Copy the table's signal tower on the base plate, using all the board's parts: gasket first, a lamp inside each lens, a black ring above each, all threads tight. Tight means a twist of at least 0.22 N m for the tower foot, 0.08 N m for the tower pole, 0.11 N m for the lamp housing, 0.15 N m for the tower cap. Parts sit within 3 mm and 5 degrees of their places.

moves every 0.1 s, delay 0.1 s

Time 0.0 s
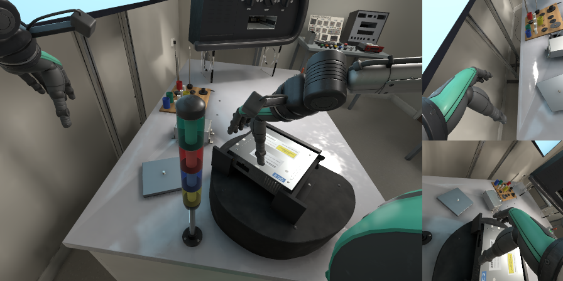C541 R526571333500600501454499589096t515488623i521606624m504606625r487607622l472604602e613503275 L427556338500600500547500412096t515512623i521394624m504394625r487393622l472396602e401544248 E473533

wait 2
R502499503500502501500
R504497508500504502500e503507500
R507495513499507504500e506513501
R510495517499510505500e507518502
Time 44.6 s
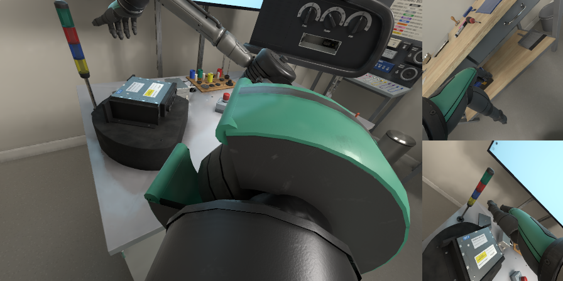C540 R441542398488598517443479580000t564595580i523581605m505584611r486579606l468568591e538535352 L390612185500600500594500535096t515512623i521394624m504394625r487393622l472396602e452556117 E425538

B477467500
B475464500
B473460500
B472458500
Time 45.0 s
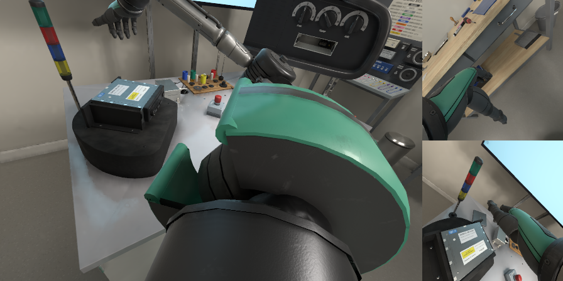C540 R441542398488598517443479580000t564595580i523581605m505584611r486579606l468568591e539535353 L390612185500600500594500535096t515512623i521394624m504394625r487393622l472396602e452556118 E425538

B470456500
B469455500
B468454500
B468454500
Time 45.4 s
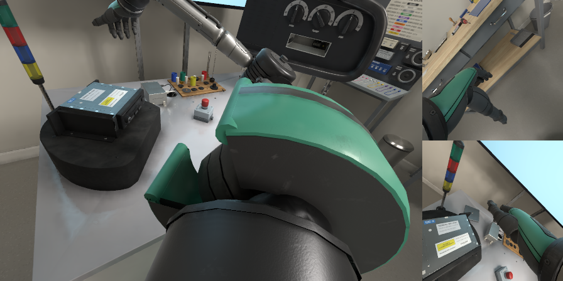C540 R441542398488598517443479580000t564595580i523581605m505584611r486579606l468568591e539535353 L390612185500600500594500535096t515512623i521394624m504394625r487393622l472396602e452556117 E425538

B469454500
B469454500
B470455500
B471457500
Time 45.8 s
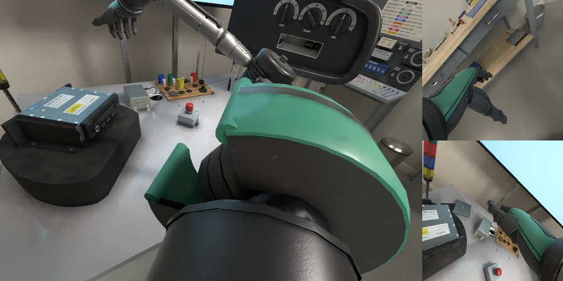C540 R441542398488598517443479580000t564595580i523581605m505584611r486579606l468568591e537535351 L390612185500600500594500535096t515512623i521394624m504394625r487393622l472396602e450556116 E425538

B472460499
B473462500
B476465500
B479468500
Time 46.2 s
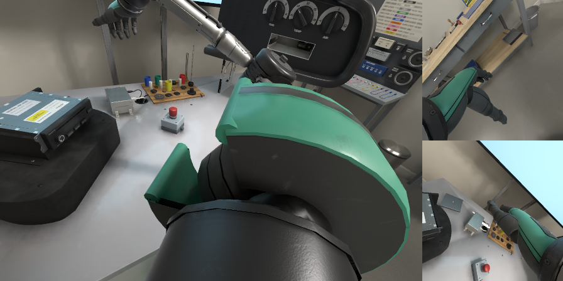C540 R441542398488598517443479580000t564595580i523581605m505584611r486579606l468568591e538535352 L390612185500600500594500535096t515512623i521394624m504394625r487393622l472396602e451556117 E425538

B481472500
B484476500
B487481500
B490485500
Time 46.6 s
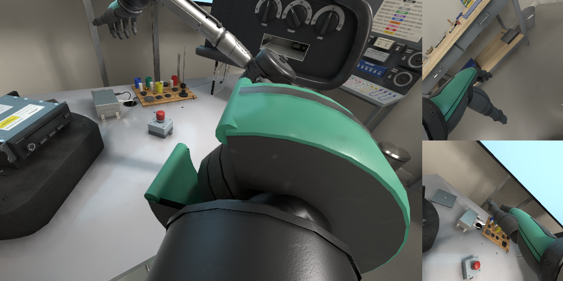C540 R441542398488598517444479580000t564595580i523581605m505584611r486579606l468568591e537535351 L390612184500600500594500535096t515512623i521394624m504394625r487393622l472396602e450556116 E425538

B493490500
B496495500
hold
B499499500
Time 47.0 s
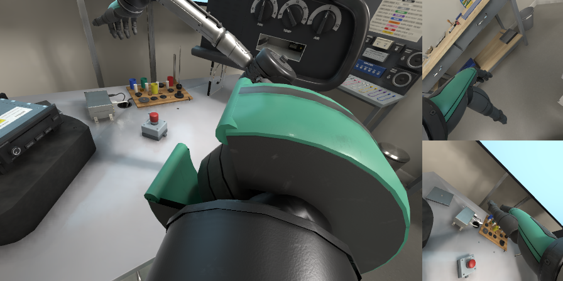C540 R441542398488598517444479580000t564595580i523581605m505584611r486579606l468568591e537535351 L390612184500600500594500535096t515512623i521394624m504394625r487393622l472396602e450556115 E425538

hold
B499498500
B498497500
B497495500
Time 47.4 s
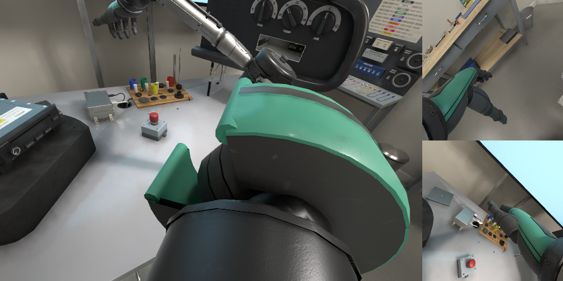C540 R441542398488598517443479580000t564595580i523581605m505584611r486579606l468568591e537535351 L390612185500600500594500535096t515512623i521394624m504394625r487393622l472396602e450556116 E425538

B497495500
B497495500
B496494500
B495493500
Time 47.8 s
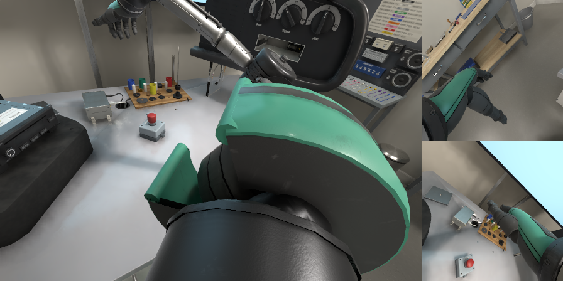C540 R441542398488598517443479580000t564595580i523581605m505584611r486579606l468568591e537535351 L390612184500600500594500535096t515512623i521394624m504394625r487393622l472396602e450556116 E425538

B495492500
B495492500
B494492500
B494492500
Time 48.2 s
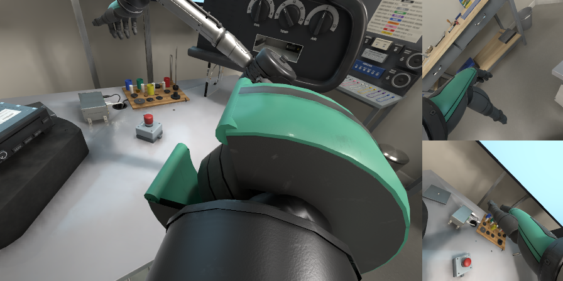C540 R441542398488598517443479580000t564595580i523581605m505584611r486579606l468568591e537535351 L390612184500600500594500535096t515512623i521394624m504394625r487393622l472396602e450556116 E425538

B494491500
B494491500
B493491500
B493490500
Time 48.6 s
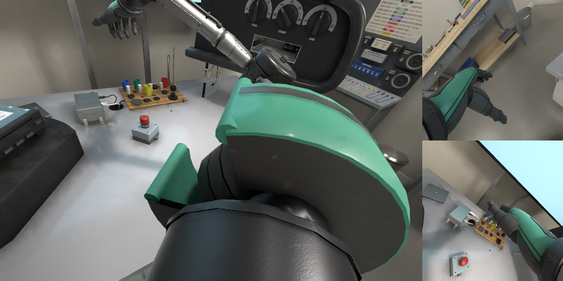C540 R441542398488598517443479580000t564595580i523581605m505584611r486579606l468568591e537535351 L390612184500600500594500535096t515512623i521394624m504394625r487393622l472396602e451556116 E425538

B493490500
B494490500
B494491500
B494491500
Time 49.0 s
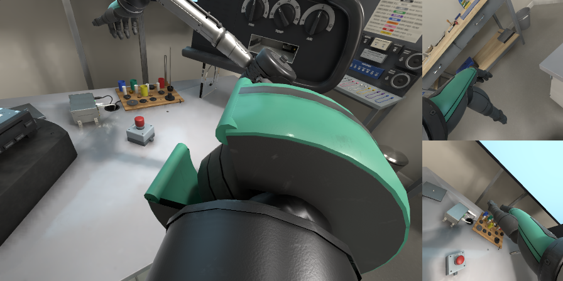C540 R441542398488598517443479580000t564595580i523581605m505584611r486579606l468568591e537535351 L390612185500600500594500535096t515512623i521394624m504394625r487393622l472396602e450556116 E425538

B494491500
B494491500
B494492500
B495493500
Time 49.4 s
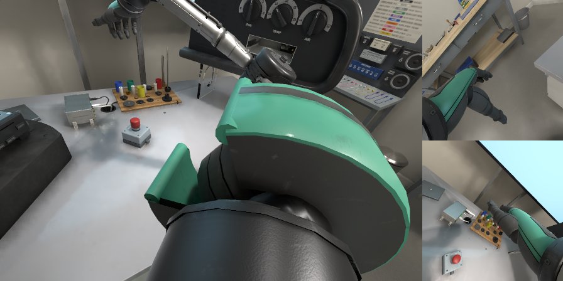C540 R441542398488598517443479580000t564595580i523581605m505584611r486579606l468568591e537535351 L390612185500600500594500535096t515512623i521394624m504394625r487393622l472396602e450556116 E425538

B495493500
B495493500
B496494500
B497495500
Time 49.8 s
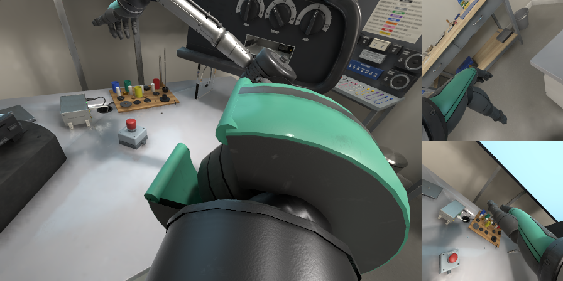C540 R441542398488598517443479580000t564595580i523581605m505584611r486579606l468568591e537535351 L390612185500600500594500535096t515512623i521394624m504394625r487393622l472396602e450556116 E425538

B497495500
B497496500
B498497500
B498498500
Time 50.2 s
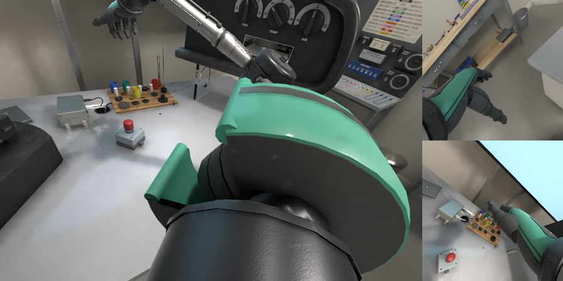C540 R441542398488598517443479580000t564595580i523581605m505584611r486579606l468568591e537535351 L390612184500600500594500535096t515512623i521394624m504394625r487393622l472396602e450556116 E425538

hold
hold
hold
hold
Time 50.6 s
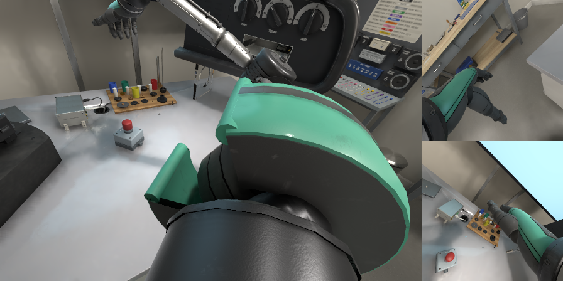C540 R441542398488598517443479580000t564595580i523581605m505584611r486579606l468568591e537535351 L390612185500600500594500535096t515512623i521394624m504394625r487393622l472396602e450556116 E425538

hold
hold
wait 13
E508495
E533480
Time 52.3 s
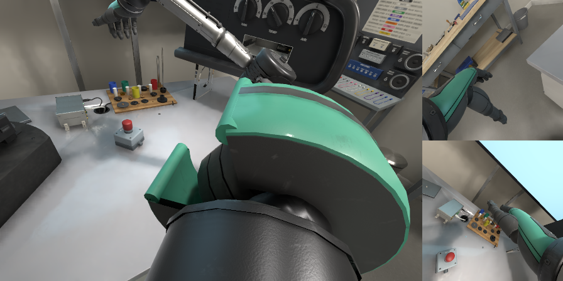C540 R442542399488598517444479580000t564595580i523581605m505584611r486579606l468568591e537535351 L390612185500600500594500534096t515512623i521394624m504394625r487393622l472396602e450556116 E425538

E566460
E596442
E610434
E601439
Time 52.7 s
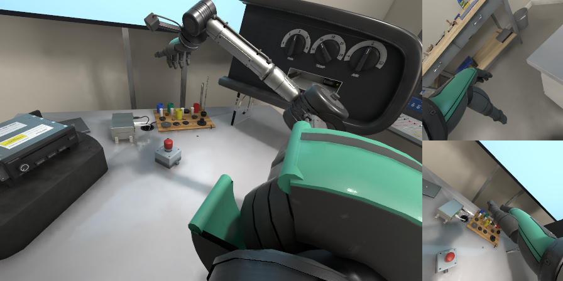C531 R499546407494598520472479594000t564595580i523581605m505584611r486579606l468568591e575538332 L383616220500600500600500503096t515512623i521394624m504394625r487393622l472396602e418559136 E443527

E573456
hold
hold
hold
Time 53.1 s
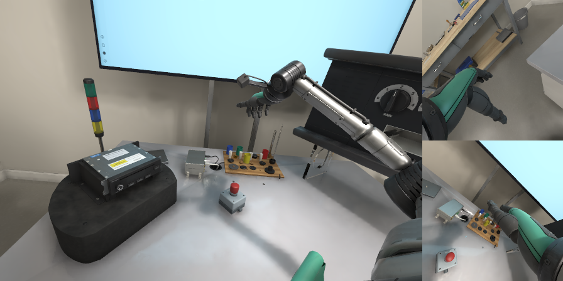C524 R544549401499598521496479598000t564595580i523581605m505584611r486579606l468568591e599541309 L385619249500600500598500478096t515512623i521394624m504394625r487393622l472396602e399562158 E458518

hold
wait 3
R500502500 L500502500
R499508500e500505500 L500508500e501513500
R499516501e500512500 L500516500e501524500
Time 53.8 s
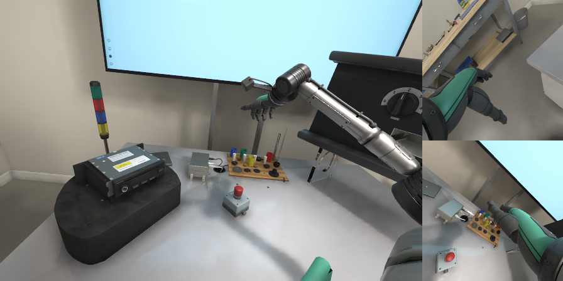C524 R545549401499598521496479598000t564595580i523581605m505584611r486579606l468568591e599541309 L386619250500600500597500478096t515512623i521394624m504394625r487393622l472396602e398563159 E458518

R499524501499500499500e499519501 L501523500499500499500e500533500
R499526502e500522500 L500526501e500533500
R499530501e501521498 L500530500e501533500
R500524500e501520498 L499525499e499528500
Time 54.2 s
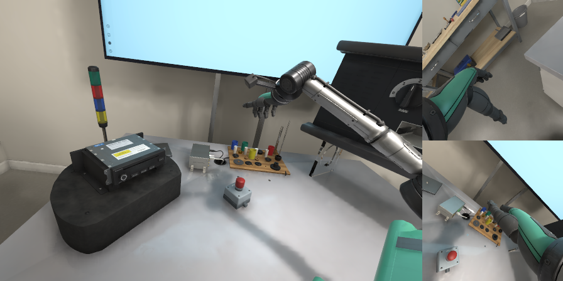C526 R549549397500598520496480598000t564595580i523581605m505584611r486579606l468568591e603540305 L389619246501600499597499477096t515512623i521394624m504394625r487393622l472396602e402567156 E458518

R501523499e500520499 L500522499e498527500
R500522500499500500500e499522500 L500522500e497527500
R500523501e499521500 L500523500e498528501
R500522500e499521499 L499522500e497527501
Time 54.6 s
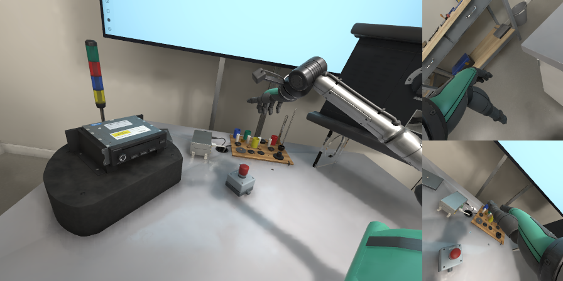C528 R553547393500598520497480598000t564595580i523581605m505584611r486579606l468568591e607536300 L393617243501600499597499477096t515512623i521394624m504394625r487393622l472396602e404566152 E458518

R500523500e500521498 L500523500e497528501
R500522500e499521498 L500523500e497527501
R500521500e499520498 L500521500e496525501
R501521499e499519496 L500521500e496525501
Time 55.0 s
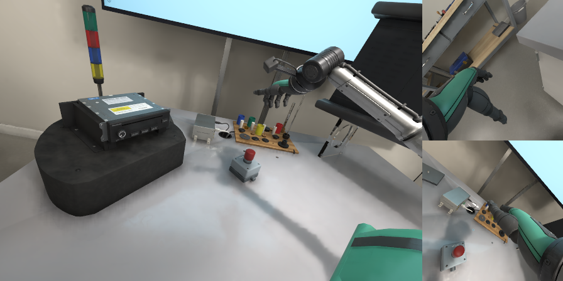C530 R559544388500598520498480598000t564595580i523581605m505584611r486579606l468568591e611532293 L397614239501600499597499476096t515512623i521394624m504394625r487393622l472396602e406564148 E458518

R501521499e499518496 L500521500e496526501
R501519499e499517495 L500520500e497526501
R501516499501500501500e498514495 L500516499e497524500
R501511499e497513495 L500512500e496522501
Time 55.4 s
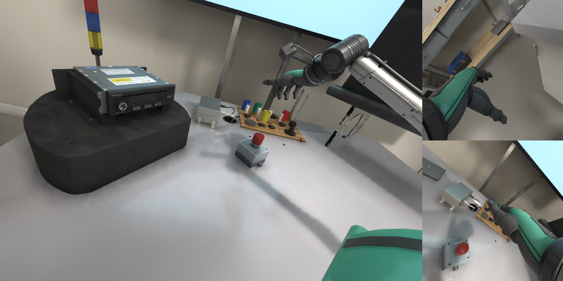C533 R565539382501598520499480598000t564595580i523581605m505584611r486579606l468568591e615525285 L401609235501600499597499475096t515512623i521394624m504394625r487393622l472396602e408561144 E458518

R502505498e498506495 L500508500e496515501
R501499498e499500496
hold
hold
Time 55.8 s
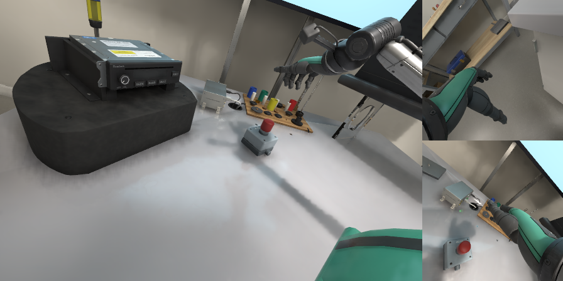C534 R569532377500598521500479598000t564595580i523581605m505584611r486579606l468568591e618518279 L403603233501600499597499474096t515512623i521394624m504394625r487393622l472396602e408557142 E458518

hold
hold
R507505511501500500500
R516509523502500500500
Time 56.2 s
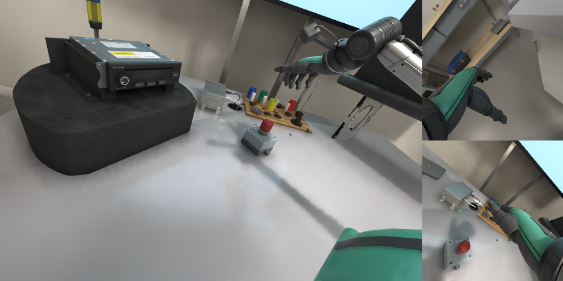C534 R569533378500598521500479598000t564595580i523581605m505584611r486579606l468568591e617519280 L403604233501600499597499474096t515512623i521394624m504394625r487393622l472396602e408557143 E458518

R526515534503500500500
R531520541503499500500
R533524544504499500500
R533528544504499500500
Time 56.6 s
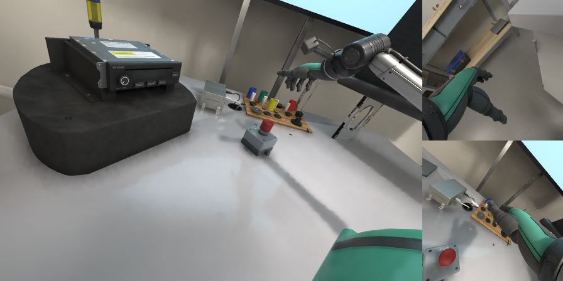C534 R579539392499597524499476597000t564595580i523581605m505584611r486579606l468568591e616521284 L403604233501600499597499474096t515512623i521394624m504394625r487393622l472396602e408558143 E458518

R533531542504500500500
R532534540504500500500
R532537539505500499500
R531539537505500499500
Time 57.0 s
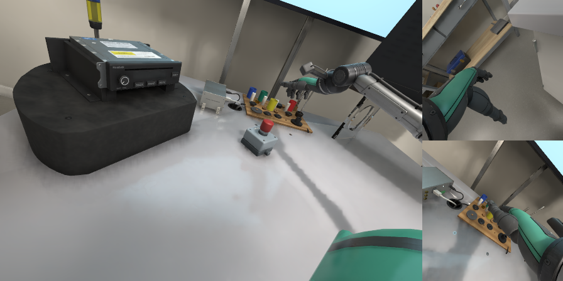C534 R592552409499596528498472596000t564595580i523581605m505584611r486579606l468568591e611525292 L403604233501600499597499474096t515512623i521394624m504394625r487393622l472396602e408558143 E458518

R529540535504500500500
R526538531504500500500
R521531524
R515522516502500499500
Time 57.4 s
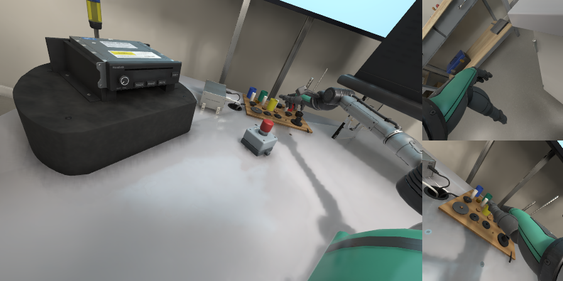C534 R603567423498594533498467594000t564595580i523581605m505584611r486579606l468568591e604532301 L403604233501600499597499474096t515512623i521394624m504394625r487393622l472396602e408557143 E458518

R508511509
hold
hold
hold
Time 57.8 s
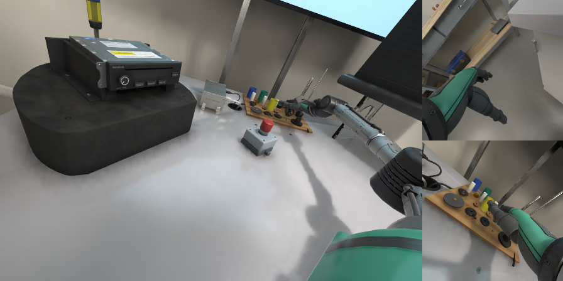C534 R606572427499594534497466594000t564595580i523581605m505584611r486579606l468568591e602534304 L403604233501600499597499474096t515512623i521394624m504394625r487393622l472396602e408558143 E458518

hold
R500510507503500503500
R500518512504501506500
R500522511504502505500
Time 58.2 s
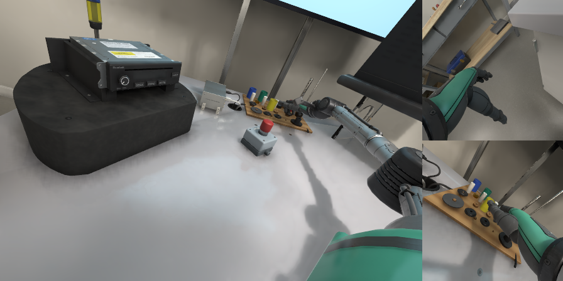C534 R606575429495593536499463593000t564595580i523581605m505584611r486579606l468568591e599537306 L403604233501600499597499474096t515512623i521394624m504394625r487393622l472396602e408558143 E458518

R501517505503501503500
R501513500
R501509499
R500506500
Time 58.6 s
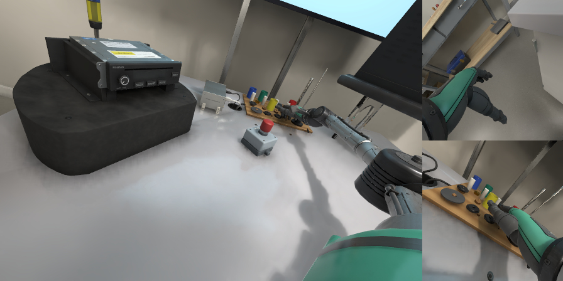C534 R606580431493592539501461592000t564595580i523581605m505584611r486579606l468568591e598539307 L403604233501600499597499474096t515512623i521394624m504394625r487393622l472396602e408558143 E458518

hold
R500505500499500500500
R500505500i500498501
hold
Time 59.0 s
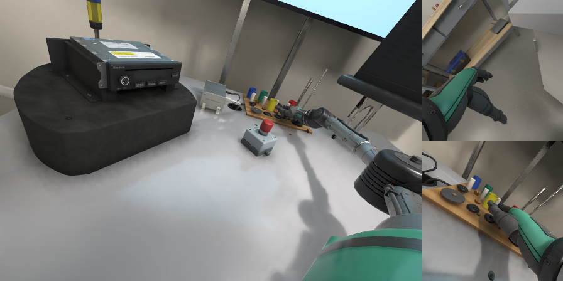C534 R606580431493591540501460592000t564595580i524582604m505584611r486579606l468568591e598539307 L403604233501600499597499474096t515512623i521394624m504394625r487393622l472396602e408558143 E458518

Ri499498501
hold
Ri499498502
R501505497
